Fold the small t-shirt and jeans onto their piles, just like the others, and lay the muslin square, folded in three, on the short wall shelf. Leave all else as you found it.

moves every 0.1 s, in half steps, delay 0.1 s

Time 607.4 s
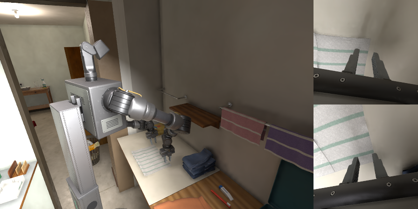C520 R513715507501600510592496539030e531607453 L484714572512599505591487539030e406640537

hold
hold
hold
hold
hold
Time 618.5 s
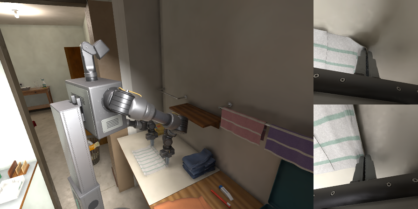C520 R509717504498600503589501545002e529609457 L476717568501600501589499545002e407640536

R487472494505500498500e516484490 L486472493504500493500
R484472492505500498500 L484474492504500493500
R479470489505500498500 L479472492504500493500
R473468487504500497500 L474472489504500493500
R470466485506500496500 L470470485504500493500
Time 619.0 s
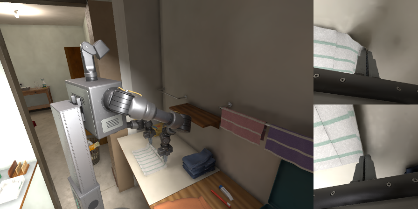C520 R505710502500600507589497545002e533605453 L472709566507600504589492545002e397646531

R464468482 L465470480504500493500
R462468479505500498500 L462470479504500493500
R460472478505500498500 L461472480504500493500
R460476478 L460476482504500493500
R462484479504500497500 L462482483
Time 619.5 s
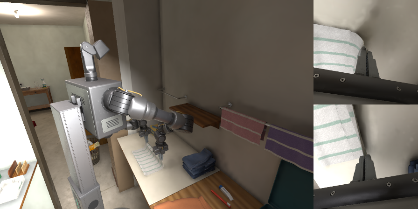C520 R495702498502599512589493545002e534605450 L464702562514599507588484545002e385651523

R464490482 L462488483503500499500
R464498482 L463496484
R466502483e488508514 L465502485
R466506483499500497500 L467506486500500500500
R466508483 L467508486
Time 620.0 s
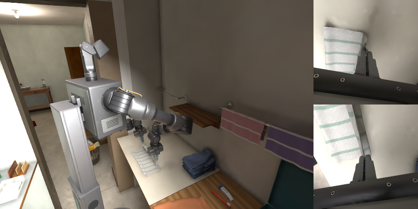C520 R487701493503599513589491544002e532607452 L455700557515598508588483544002e376653519

R466512483 L465512485
R466512483 L468512484
R468514484501500498500 L470514485
R471516486 L470516488
R475518488 L474518489
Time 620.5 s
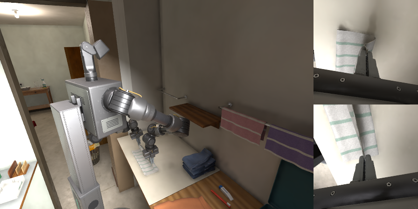C520 R479703489505599514589490544002e528613453 L447703554515598508588483544002e368654515

R478518487 L475520488
R478518487 L479520489
R478522487 L478522491499500502500
R479528489498500499500 L479526492
R480532490496500500500 L479530492498500504500
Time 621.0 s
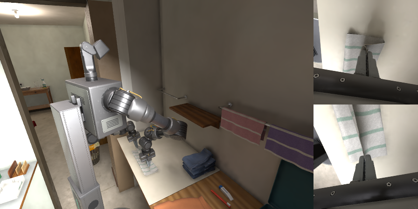C520 R473708486505599514589490544002e524618452 L441708551515599507588483544002e363654513

R483534489496500500500 L479534492497500505500
R485534490496500500500e481516506 L481534493497500505500
R485534490496500500500 L484532492497500505500
R487530494496500498500 L486528493
R487524494496500498500 L488524496500500504500
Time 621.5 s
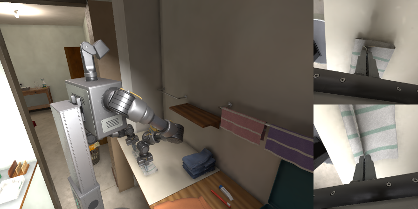C520 R469717484505599510589491545002e519622453 L437716549511599505589488545002e361654512

R489516495 L492518498
R496508496 L496510500499500502500
R499504497
hold
hold
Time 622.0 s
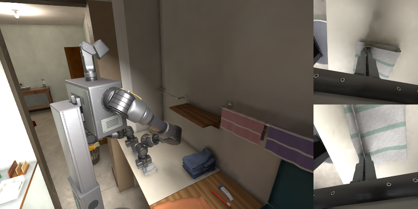C520 R467720483505599509589491545002e517624454 L436719548510599504589489545002e361654512

hold
R498502499498500499506 L496502498500500500506e493500510
R496502498499500497515 L495502497503500499515e488500510
R494502499498500495500 L492502498e484500505
R491500500498500495511 L492502494502500496514e486500497
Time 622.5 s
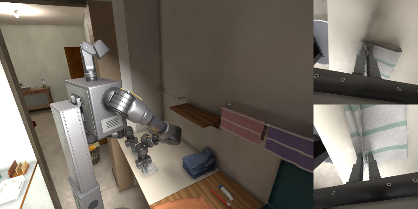C520 R467720483507599509589490545017e516625454 L435719548510599505589489545017e359654514

R487500498498502495500 L492502494
R489502495500502496506 L491504496502500496506
R493502496500500496500 L493504496
R496502498500500496500 L493502496
R497500501
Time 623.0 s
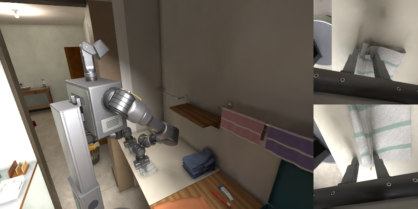C520 R465720482511599508589487545034e513627456 L433720547512599506588486545034e356654513

hold
hold
hold
L501500498
R498500499 L499500497
R495500497 L495500497
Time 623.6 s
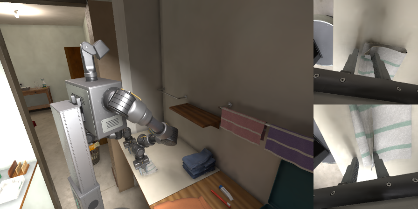C520 R464720482512599508589486544034e512627456 L433720546512599506588486545034e355654513

R491500496 L490500497
R486500493 L487500494
R484500492 L484500492
R482500491 L483500489
R484498492 L482500491
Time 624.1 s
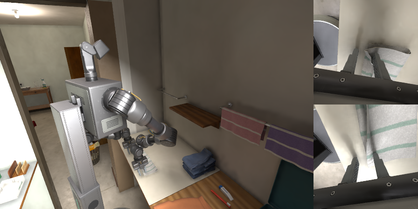C520 R461720481512599508589486544034e510629456 L429720545512599506588486545034e352654512

R484498492 L484500492
R487498494 L486500493
R489500495 L491500496
R495496497 L496494498
R500486500 L500486500
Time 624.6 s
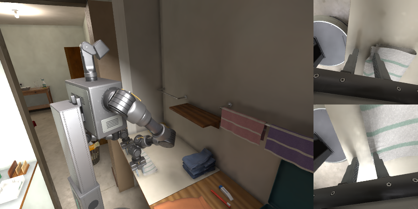C520 R458720479511599508589486544034e508630456 L427720543512599506588486545034e350653510

R505478503 L502478501
R507478504e505488512 L504476502
R511484505 L507482504
R514492507 L512494504
R519500507 L515502505
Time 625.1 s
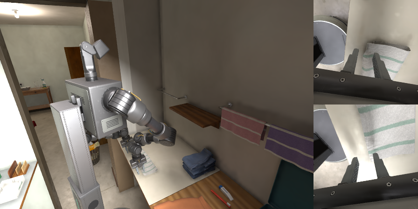C520 R460716480512599508589486544034e510628458 L428716544512599506588486545034e351653509

R519506507 L519506507
R518506509 L518506509
R516506508 L516506508
R510504507 L511504505
hold
